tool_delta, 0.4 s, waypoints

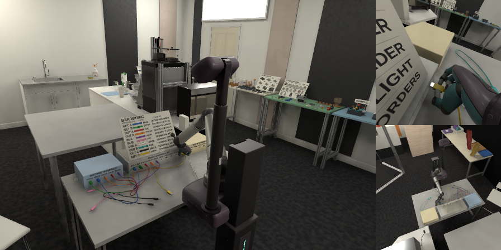R -7 864 1669, -24 93 29, 76 -1 65, 4, tips 18 33 106, 18 60 108, 6 45 63, -10 44 56, -22 42 51. Base. Camera 901, 1 34 94, 100 -4 0

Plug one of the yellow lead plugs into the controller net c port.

R502500500500500500496t502515492i503486492m500500500r500500500l501500500 B500500500
